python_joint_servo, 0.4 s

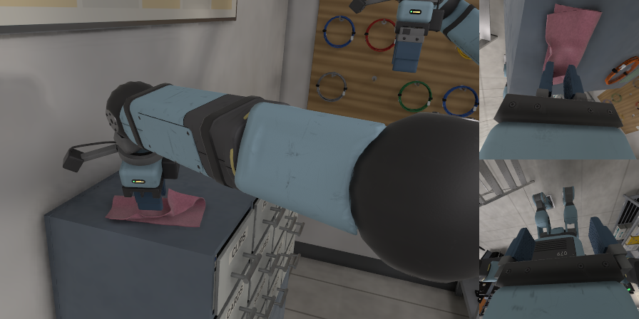R joints 126 33 -89 111 -54 98 -98, 419 -106 1362, 0 0 -100, 0 -100 0, 94. L joints 104 29 -110 66 -57 66 -132, 775 195 1146, 11 -39 -92, 29 -87 40, 21. Torso joints 341. Camera 464 733 1446, 28 -89 -35, -95 -32 6
right.servo_j([2.197, 0.571, -1.548, 1.944, -0.944, 1.703, -1.719])
right.gripper.move(0.094)
left.servo_j([1.817, 0.502, -1.911, 1.156, -0.995, 1.155, -2.298])
left.gripper.move(0.021)
torso.move(0.341)

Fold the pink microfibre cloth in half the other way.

left.servo_j([1.897, 0.369, -2.039, 1.032, -0.995, 1.226, -1.746])
left.gripper.move(0.025)
